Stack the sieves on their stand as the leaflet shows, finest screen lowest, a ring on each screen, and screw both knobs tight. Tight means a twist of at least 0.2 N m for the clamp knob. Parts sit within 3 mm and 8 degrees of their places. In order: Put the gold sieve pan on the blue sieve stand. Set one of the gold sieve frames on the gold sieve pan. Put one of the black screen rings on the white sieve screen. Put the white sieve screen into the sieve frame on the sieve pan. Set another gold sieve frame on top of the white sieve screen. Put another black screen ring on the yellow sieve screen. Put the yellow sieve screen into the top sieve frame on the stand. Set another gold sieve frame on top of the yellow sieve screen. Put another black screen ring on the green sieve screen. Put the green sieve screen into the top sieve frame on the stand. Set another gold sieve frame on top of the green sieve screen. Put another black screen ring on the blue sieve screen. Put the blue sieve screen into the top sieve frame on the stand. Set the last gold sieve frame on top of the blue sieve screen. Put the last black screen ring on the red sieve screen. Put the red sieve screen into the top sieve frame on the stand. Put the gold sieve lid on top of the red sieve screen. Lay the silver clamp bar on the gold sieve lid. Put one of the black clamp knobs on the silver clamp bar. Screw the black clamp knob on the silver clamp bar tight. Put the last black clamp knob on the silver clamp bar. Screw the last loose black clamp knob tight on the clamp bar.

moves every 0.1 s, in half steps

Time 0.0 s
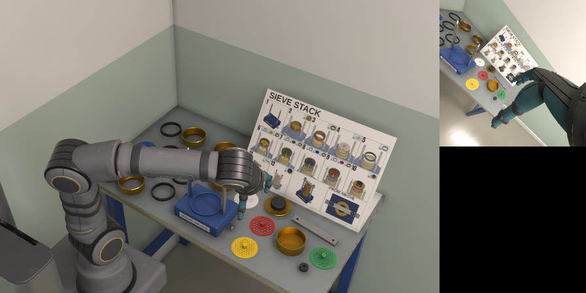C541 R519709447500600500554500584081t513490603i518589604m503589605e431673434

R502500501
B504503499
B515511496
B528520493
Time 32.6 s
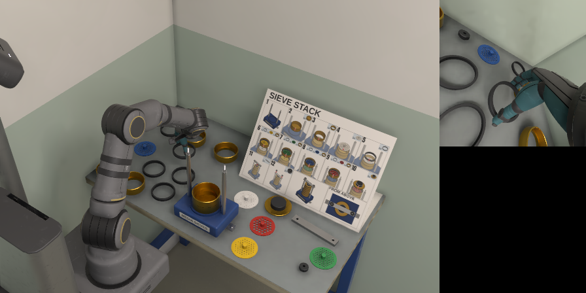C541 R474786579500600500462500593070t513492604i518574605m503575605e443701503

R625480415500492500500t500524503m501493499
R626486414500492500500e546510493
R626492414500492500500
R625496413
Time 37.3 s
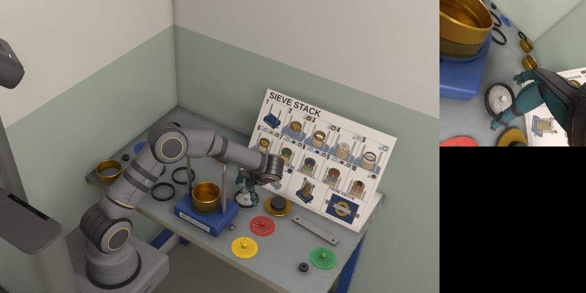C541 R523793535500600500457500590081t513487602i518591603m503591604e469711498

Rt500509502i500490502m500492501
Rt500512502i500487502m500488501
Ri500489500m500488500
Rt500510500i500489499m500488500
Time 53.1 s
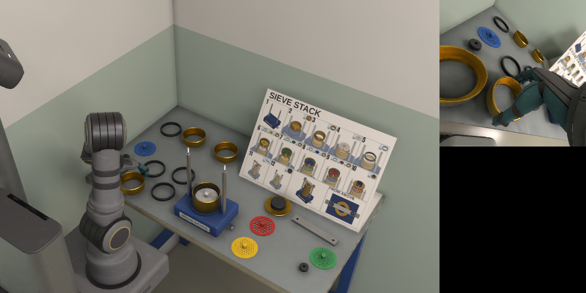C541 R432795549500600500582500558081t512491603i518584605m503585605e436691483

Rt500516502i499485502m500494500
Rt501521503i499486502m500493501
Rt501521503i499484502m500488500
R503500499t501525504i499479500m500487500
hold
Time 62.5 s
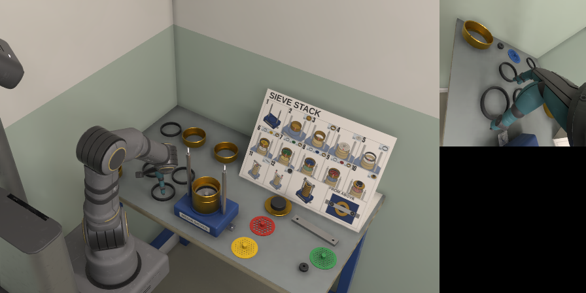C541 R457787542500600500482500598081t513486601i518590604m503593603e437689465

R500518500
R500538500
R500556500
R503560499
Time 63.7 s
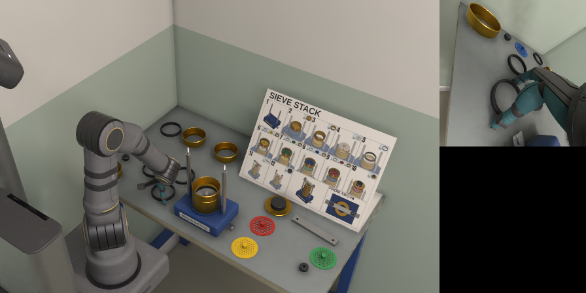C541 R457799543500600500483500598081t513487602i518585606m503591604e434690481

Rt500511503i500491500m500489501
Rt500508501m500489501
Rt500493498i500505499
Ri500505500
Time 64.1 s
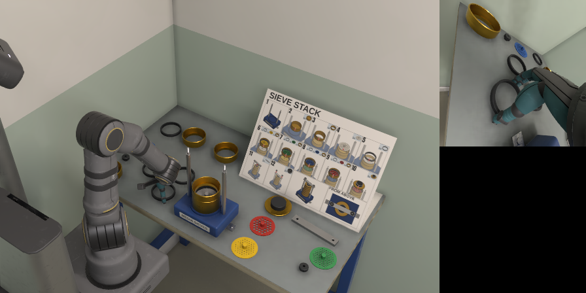C541 R457799543500600501482499598077t513492603i518582605m503581605e434690480

R501502498
Rt500510502i500496500m500499500
Rt500521503i500489501m500496500
Rt500528503i500484501m500493500
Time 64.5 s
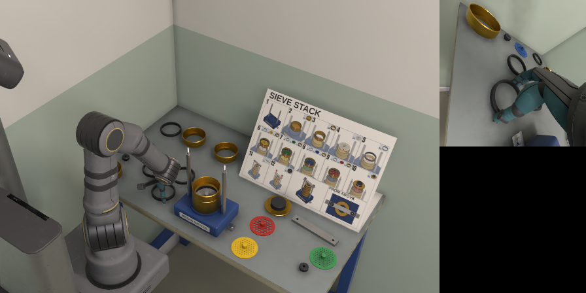C541 R457799543500600501482499598071t513497604i518580605m503581605e434690480

Rt500525501i499485501m500491500
Ri499484501m500489500
Rt501523500
R500500500
R501498498
R501494498
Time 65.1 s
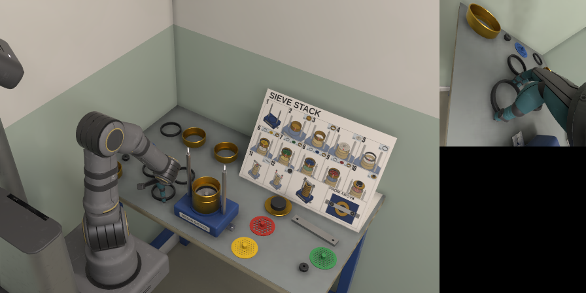C541 R457799542500600501482499598069t513498605i518580606m503581605e434690480

R501488498
R502476501
R501464503
R504444505499502502500
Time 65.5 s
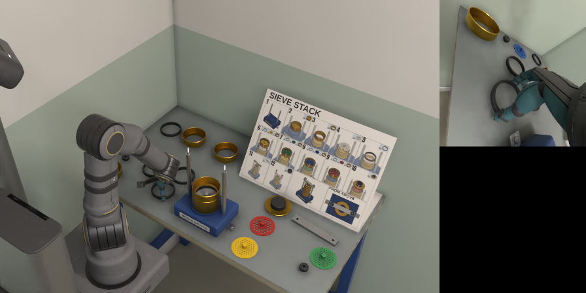C541 R457796542500600500482500598069t513498605i518579606m503580605e435690476

R508422510499508502500
R517394518500514500500
R529372525501522498500
R547362527501528498500
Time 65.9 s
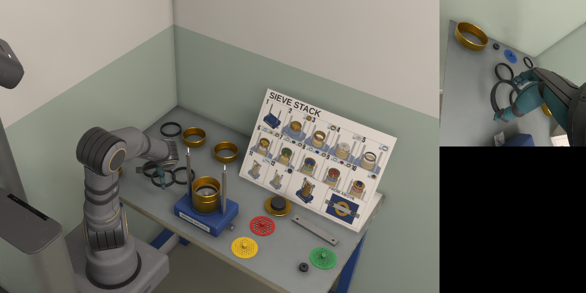C541 R459782545499600500487500599069t513498605i518579606m503580605e437689462

R565362524499532497500
R590380511498534499500
R612402498498532499500
R630432480500530500500
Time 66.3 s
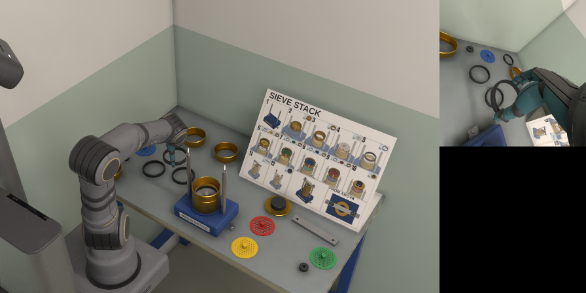C541 R470763547500600500504500600069t513498605i518579606m503580605e435689457

R641456465500526500500
R645476449500524500500
R645490437500524500500
R640502426498522499500
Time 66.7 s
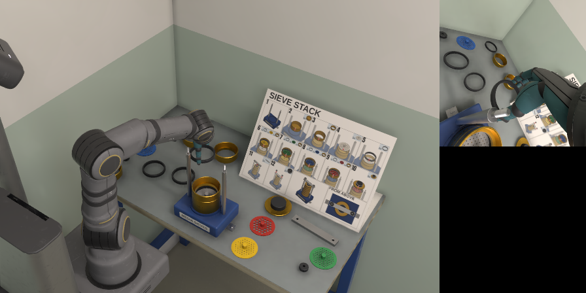C541 R491758541499600500517500599069t513498605i518579606m503580605e436689462

R634512416498522499500
R625522408498524499500
R614534399501524498500
R595548389501526498500
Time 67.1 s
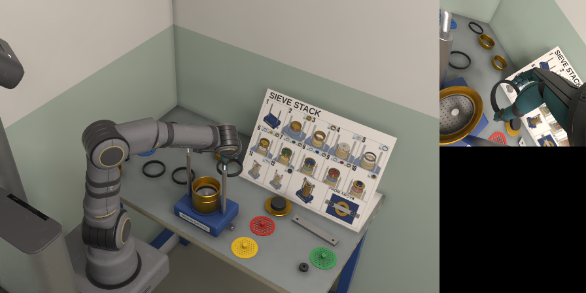C541 R511760528499600500529500596069t513498605i518579606m503580605e439689471

R574562381501528498500
R549576375498530499500
R531584374498530499500
R514594375498528499500
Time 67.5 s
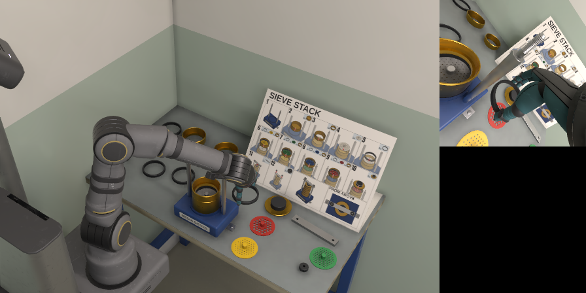C541 R520771510500600500543500590069t513498605i518579606m503580605e442690475

R503598382498526499500
R498596397498522499500
R495590417500520500500
R495574440
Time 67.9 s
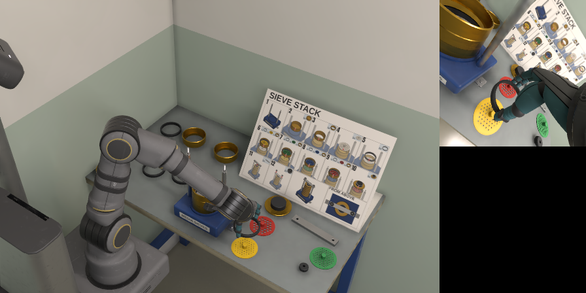C541 R521785493500600500554500584069t513498605i518579606m503580605e447692478

R495556462500510500500
R498536477
R499520490
Rt500523500m502491500
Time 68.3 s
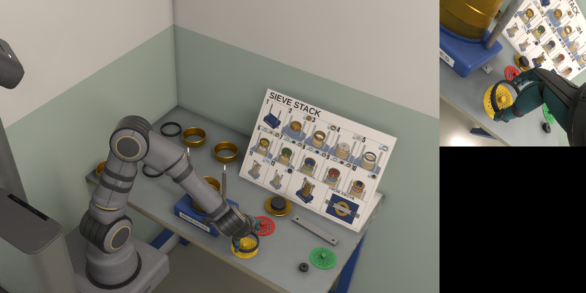C541 R520792488500600501557499582069t513498605i518579606m503580605e451694480

hold
hold
hold
hold
R498508503
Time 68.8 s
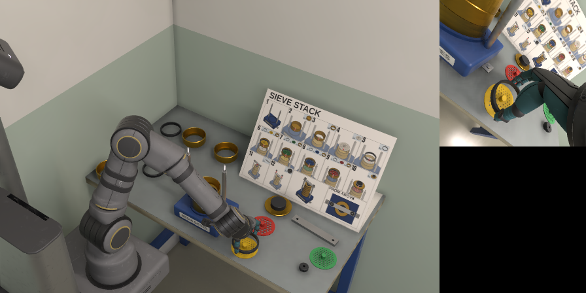C541 R520793488500600500557500582069t513498605i518579606m504580605e452694480

R495518504
R495526504
R496530502
R499524502
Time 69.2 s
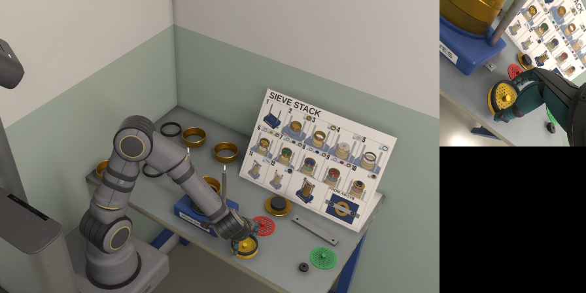C541 R519795489500600500557500582069t513498605i518579606m504580605e453695482

R500518500t502522500i498484500
hold
hold
hold
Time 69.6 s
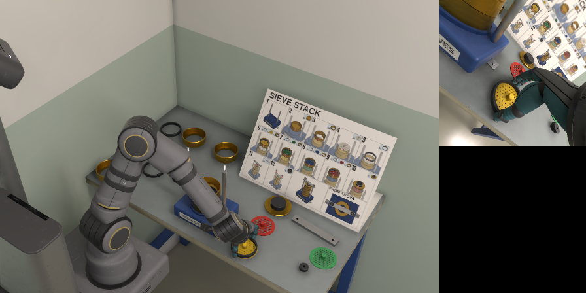C541 R519798489500600501557499582069t514497604i518579606m504580605e455696483

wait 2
R501500498t500518501i499489501m501493500
Rt500506501i500496500m500498500
Rt500499500i500501500m500501500
Rt500499500i500501500m500501500
Rt500499500i500502500m500502500
Rt500498500i500502500m500503500
Rt500495499i500505500m500506500
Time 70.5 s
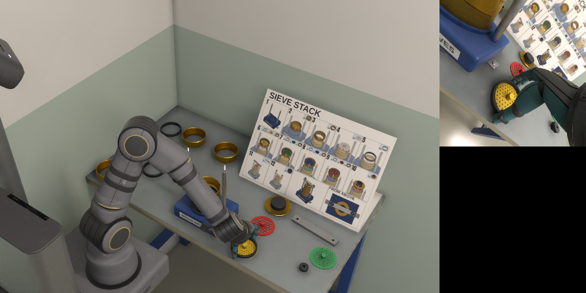C541 R519798488500600500557499582076t513494604i518582605m503583605e455696483

Rt500492498i500509498m500510499
Rt500494498m500508499
hold
hold
